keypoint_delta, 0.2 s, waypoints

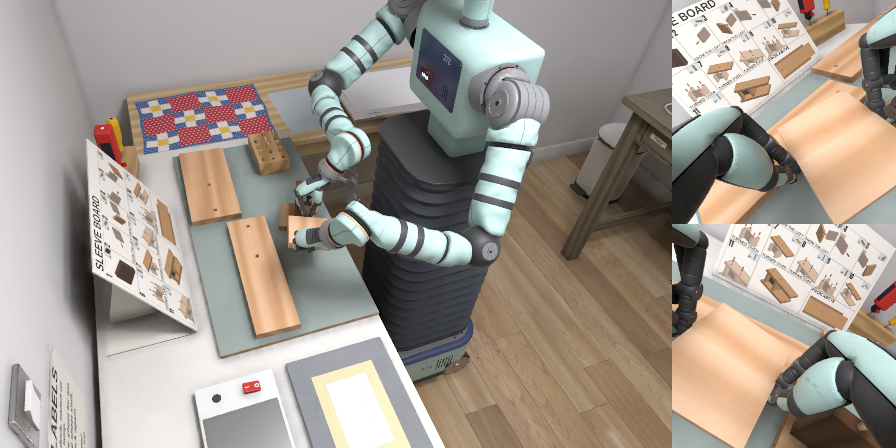R -24 886 918, 2 97 -23, -100 2 -2, 0, tips 11 35 104, 14 42 105, 5 38 52. L -20 885 815, 1 92 40, 100 -2 3, 0, tips 7 -37 104, 15 -38 104, 5 -36 62. Base. Camera 1867, 3 70 71, 100 -5 0

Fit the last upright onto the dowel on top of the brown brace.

R502484500503499499494499500t503511496i503487494m500500500 L498484506501499502501499503t506500501i499497501m500500500 B500500500
